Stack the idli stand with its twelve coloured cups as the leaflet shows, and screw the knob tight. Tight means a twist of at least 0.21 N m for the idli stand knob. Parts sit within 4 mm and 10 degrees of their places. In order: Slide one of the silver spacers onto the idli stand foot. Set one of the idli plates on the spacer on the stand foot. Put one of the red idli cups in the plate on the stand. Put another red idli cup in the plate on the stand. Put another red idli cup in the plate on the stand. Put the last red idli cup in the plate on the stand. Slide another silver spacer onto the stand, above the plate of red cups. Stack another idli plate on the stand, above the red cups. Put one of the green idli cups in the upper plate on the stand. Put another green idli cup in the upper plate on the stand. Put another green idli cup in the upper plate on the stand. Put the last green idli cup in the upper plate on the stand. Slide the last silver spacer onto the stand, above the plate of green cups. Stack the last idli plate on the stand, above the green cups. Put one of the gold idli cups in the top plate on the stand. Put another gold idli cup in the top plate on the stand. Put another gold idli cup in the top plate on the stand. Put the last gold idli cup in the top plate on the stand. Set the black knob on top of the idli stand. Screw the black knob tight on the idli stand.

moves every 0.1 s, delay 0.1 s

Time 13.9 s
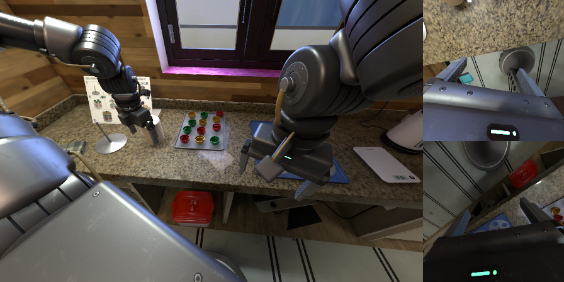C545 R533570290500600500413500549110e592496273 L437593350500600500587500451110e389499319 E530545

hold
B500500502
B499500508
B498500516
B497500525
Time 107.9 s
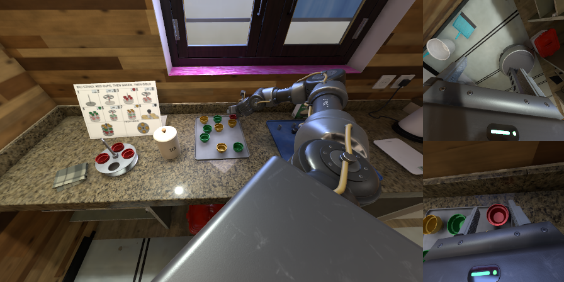C547 R535633443483564575597500523064e594554362 L370593205500600500572500569110e385498149 E457547

R502516500
R502519500
R501515499
R501508499
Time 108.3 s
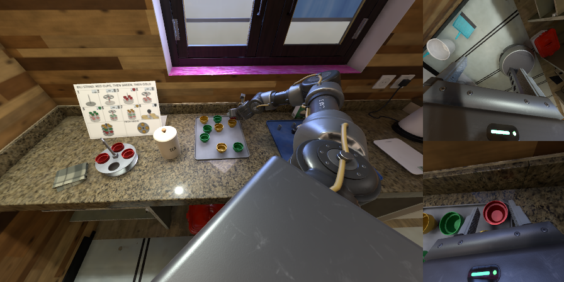C547 R536639443483564575597500523064e592556363 L370593205500600500572500569110e385498149 E457547

hold
hold
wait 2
R500500500500500500460
R500500500500500500460
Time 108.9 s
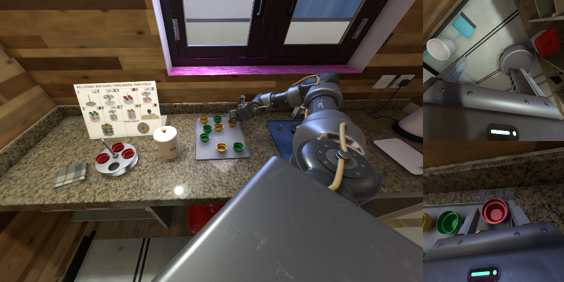C547 R536640443483564575597500523064e592557363 L370593205500600500572500569110e385498149 E457547

R500500500500500500460
R500500500500500500460
R500500500500500500490
R500500500500500500490
R500500500500500500490
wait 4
R500488499
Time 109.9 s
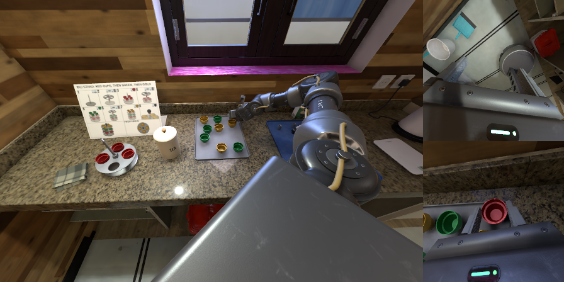C547 R536640443483564575597500523053e591557363 L370593205500600500572500569110e385498149 E457547

R500476499
R497468498500499500500
R493468497
R488472495500498500500
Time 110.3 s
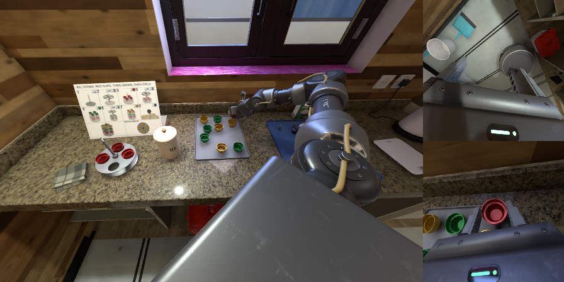C547 R536633443482564575597500523053e595555361 L370592205500600500572500569110e385498149 E457547

R486479494
R490489496
R495495498
hold
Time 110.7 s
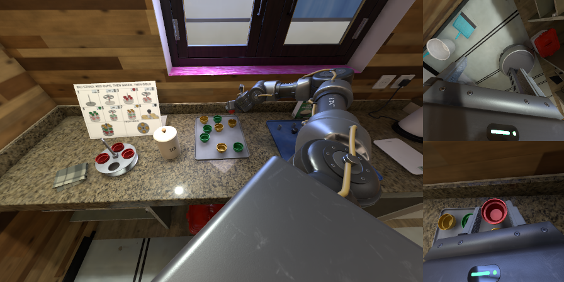C547 R531624441481564574597500525053e596553361 L370593205500600500572500569110e385498149 E457547

hold
hold
R491492496500498500500
R480482491499497500500
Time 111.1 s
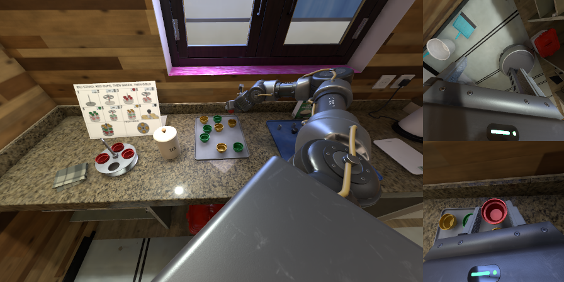C547 R531623440481564574597500525053e596552361 L370592205500600500572500569110e385498149 E457547

R468473484499497500500
R461469479499496500500
R457470475500495499500
R456471474500495499500
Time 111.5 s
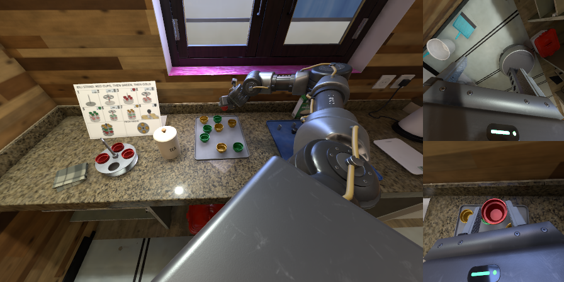C547 R517612433476565572595501530053e592550363 L370593205500600500572500569110e385498149 E457547

R455475473499495500500e471483513
R454478471499495500500e465479514
R453482469499495500500
R452483467500495500500
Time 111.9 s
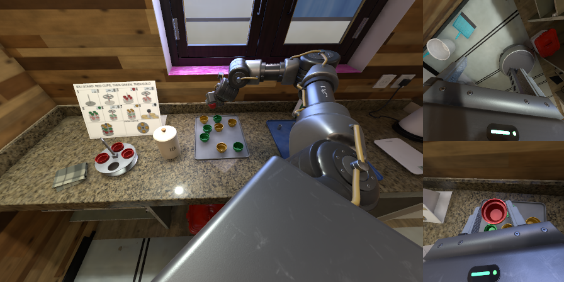C547 R499602421472565570593500537053e581542367 L369592205500600500572500569110e385498149 E457547

R451486466500495500500
R452488466500494500500
R451488466501494500500e450480506
R452487466501494500500e449480503
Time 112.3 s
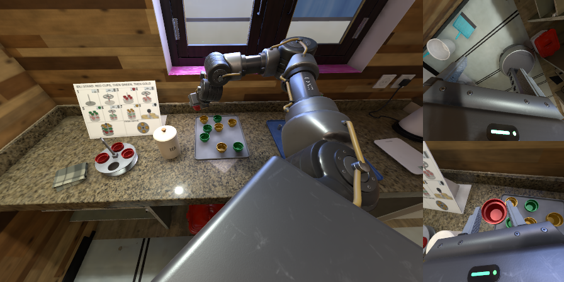C547 R479596407466565568590501545053e564536372 L370592205500600500572500569110e385498149 E457547

R453485467502494501500e449478499
R453486466502494501500e450472494
R454486467502493501500e450472490
R454488466501493501500e451474487
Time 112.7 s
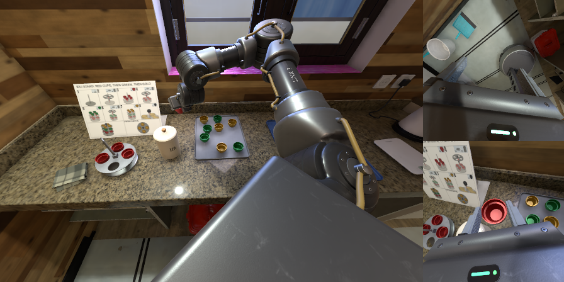C547 R460591394459563566585500552053e543526371 L370592205500600500572500569110e385498149 E457547

R453491465501494501500e449477484
R452494464501494501500e447483482
R452500463501493500500e449492482
R452503463501493500500e452498482
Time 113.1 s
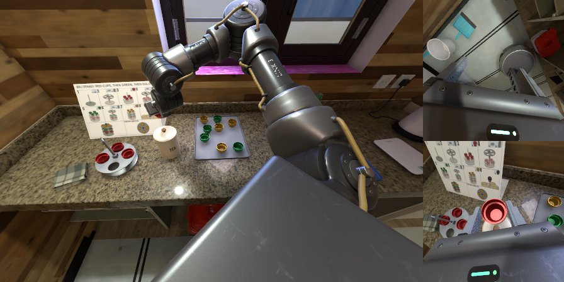C547 R440588379453561563580500560053e521517365 L370592205500600500572500569110e385498149 E457547

R454508463500493500500e453503481
R457511464500494500500
R458515464499494500500
R458519464499493500500
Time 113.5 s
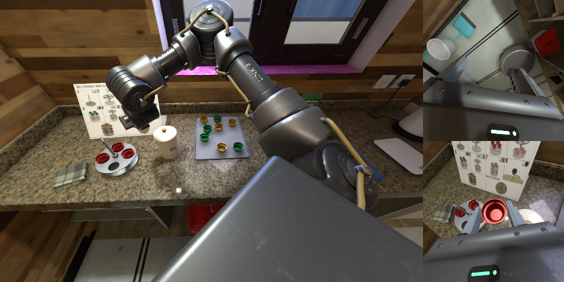C547 R422591364447561559575500567053e502518357 L370592205500600500572500569110e385498149 E457547

R458523464499493500500
R458526465499493500500e463519478
R461530468499493499500e468527482
R463534472499493499500e473534486
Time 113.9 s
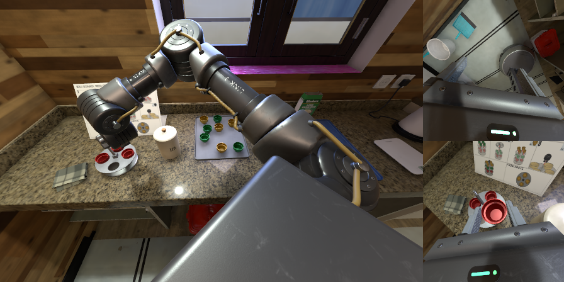C547 R405601349443562553568500573053e486525348 L370592205500600500572500569110e385498149 E457547

R466540480499493499500e478536489
R468542488499494500500
R476537495499495500500
R483529498
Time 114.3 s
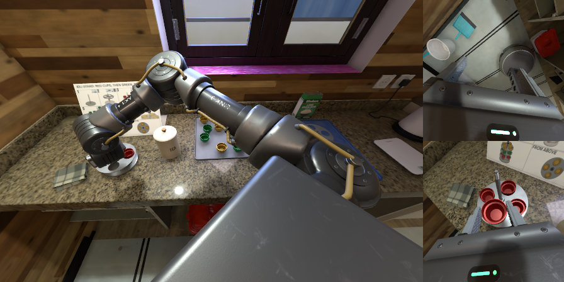C547 R391617341440564547562500579053e476539343 L370592205500600500572500569110e385498149 E457547

R492515501
R498505501
hold
hold
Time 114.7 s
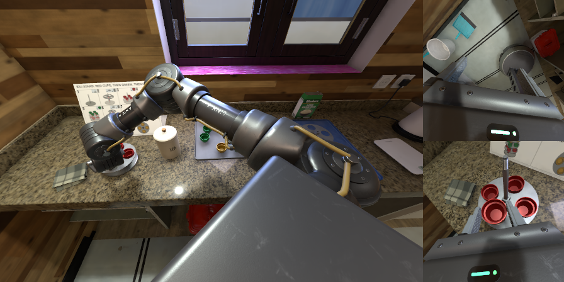C547 R387623341439564546560500580053e474545341 L370592205500600500572500569110e385498149 E457547

R500507501
R499515501
R499522501
R500524502
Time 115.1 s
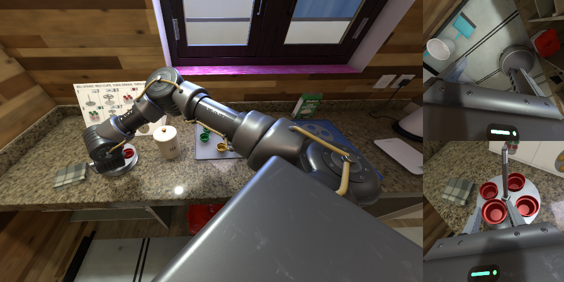C547 R387627341439564546560500580053e473547341 L370592205500600500572500569110e385498149 E457547

R501521501
R501514500
R501507500
hold
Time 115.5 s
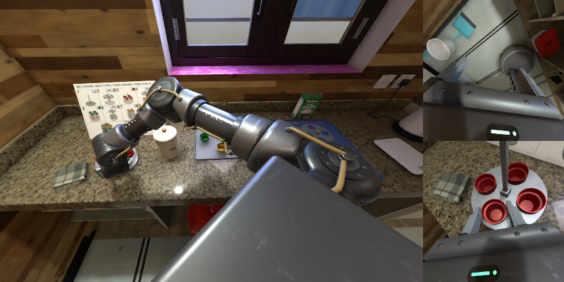C547 R387634342439564546560500580053e473553340 L370592205500600500572500569110e385498149 E457547

hold
R500500500500500500514
R500500500500500500511
hold
hold
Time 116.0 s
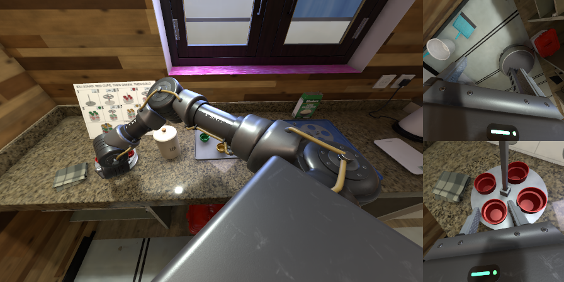C547 R387635342439564546560500580067e473554340 L370592205500600500572500569110e385498149 E457547

hold
hold
R501488501
R504475504500501500500
R513463510500503501500e509472510
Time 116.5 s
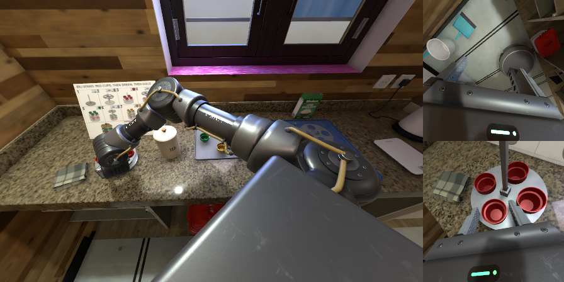C547 R387633342439564546560500580064e473553341 L370592205500600500572500569110e385498149 E457547

R523459513500504501500
R530456518501504500500
R534459520501504500500
R538462522500505500500
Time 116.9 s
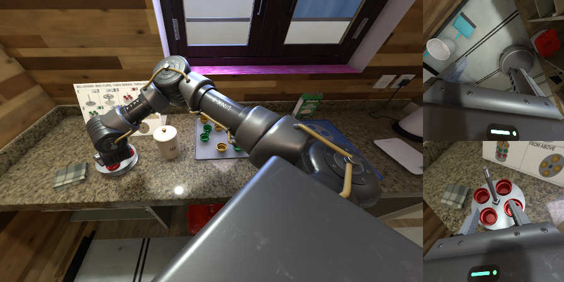C547 R395617347440563549564501577064e479541347 L370592205500600500572500569110e385498149 E457547

R542465523500505500500
R545470525500506500500e534472518
R548474527501506500500e536474517
R550481527501506500500e538481518
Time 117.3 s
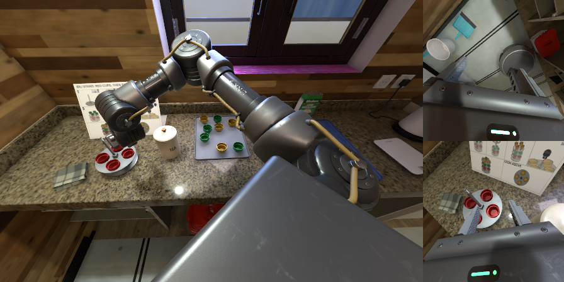C547 R411603356443563553569501573064e492529355 L370592205500600500572500569110e385498149 E457547

R552487526500505500500e541486518
R554492526500506500500
R555495525500506500500
R555498524500506499500e541486510
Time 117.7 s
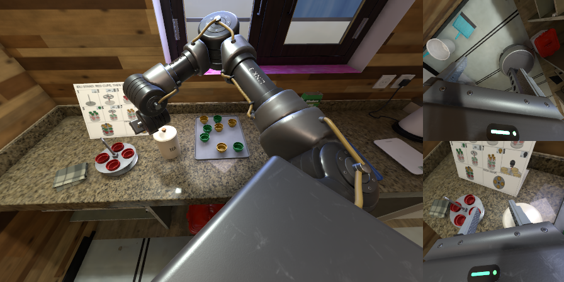C547 R432596367447562557574501567064e509522362 L370592205500600500572500569110e385498149 E457547

R555501523500506499500e542487508
R554503524501506500500e545496510
R555506524500506500500e553507513
R555508523500506499500e555511512
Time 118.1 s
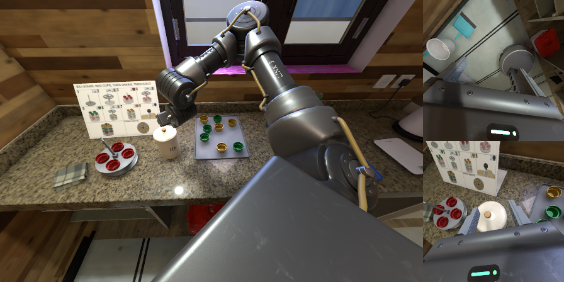C547 R454596377452562562579501561064e527519367 L370592205500600500572500569110e385498149 E457547

R554510521500506499500e555515509
R554510520500506500500e559522506
R554510519500506500500e563524502
R556511520500507500500
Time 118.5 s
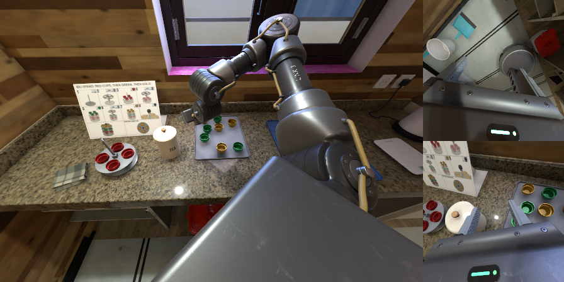C547 R476600386457562565584501555064e550526371 L370592205500600500572500569110e385498149 E457547

R557512520500507499500
R556513520500507500500
R555513518500507500500
R555513517499507500500
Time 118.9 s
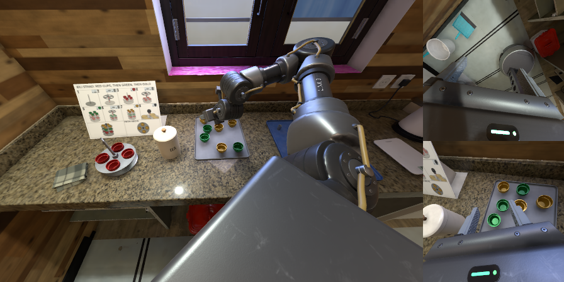C547 R499605394464563569589500546064e578538368 L370592205500600500572500569110e385498149 E457547

R554513515499507500500
R554513514500507500500
R555513513500507499500
R556512513500507500500e547528456
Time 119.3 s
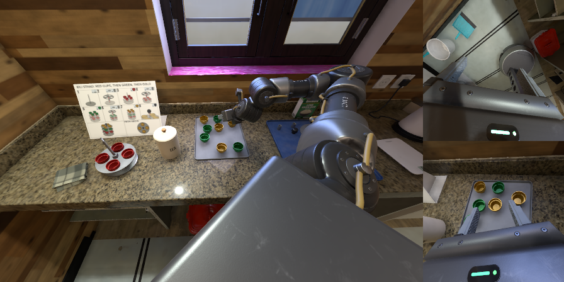C547 R522611401471563572593500537064e604550355 L370592205500600500572500569110e385498149 E457547

R556511513500507500500e542527455
R556511513500507500500e534527455
R556510513500508500500e528524458
R557511512500508500500e524522459
